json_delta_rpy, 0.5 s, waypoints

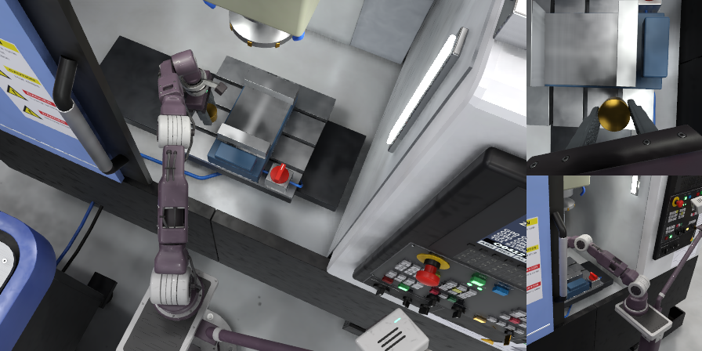R 623 172 115, 5 -16 -99, -97 -25 0, 49. Camera 9 -217 1447, 35 11 -93, 40 -91 4

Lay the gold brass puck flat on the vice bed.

{"arm": {"position": {"x": 27.4, "y": -40.8, "z": 27.2}, "rotation": {"roll": -0.2, "pitch": 0.0, "yaw": 21.8}, "grip": 0.36}}
